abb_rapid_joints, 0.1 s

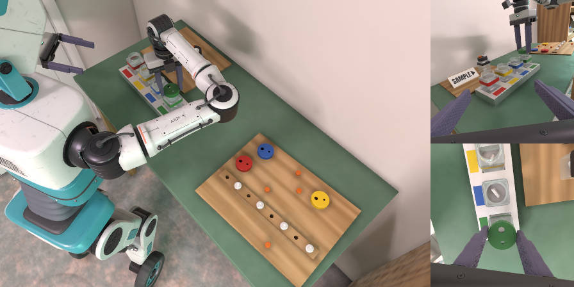R joints 92 39 -84 103 -86 97 -164, 448 -163 114, 0 0 -100, 75 -66 0, 56. L joints 39 81 -61 107 -11 44 -105, 444 202 119, 33 -92 -21, -94 -33 0, 128. Torso joints 347. Base. Camera -199 -640 996, 48 23 -84, 43 -90 0
T_ROB_R: MoveAbsJ [92.4,39.4,-83.7,103.4,-86.2,97.2,-164.3], vmax, fine, tool0;
T_ROB_R: g_MoveTo 56.3;
T_ROB_L: MoveAbsJ [38.5,81.2,-61.4,106.6,-10.9,43.5,-105.5], vmax, fine, tool0;
T_ROB_L: g_MoveTo 128.0;
Set_torso [347.1];
Set_base [0.0,0.0,0.0];

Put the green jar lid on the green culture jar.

T_ROB_R: MoveAbsJ [92.1,39.6,-83.8,103.8,-86.5,96.8,-164.1], vmax, fine, tool0;
T_ROB_R: g_MoveTo 54.0;
